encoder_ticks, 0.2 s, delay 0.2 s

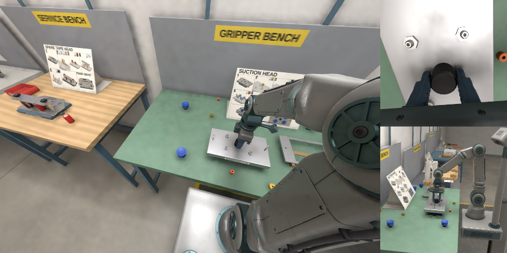R joints -4 0 1 131 0 49 100, 386 27 85, 0 0 -100, -100 8 0, 36. Torso joints 400. Base. Head 14 49. Camera -1 169 589, 64 16 -75, 25 -97 0
2008,2049,2064,3539,2044,2604,3186,36,400,0,0,2048,2211,2603

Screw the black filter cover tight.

2006,2050,2065,3539,2044,2604,3517,31,400,0,0,2048,2210,2603
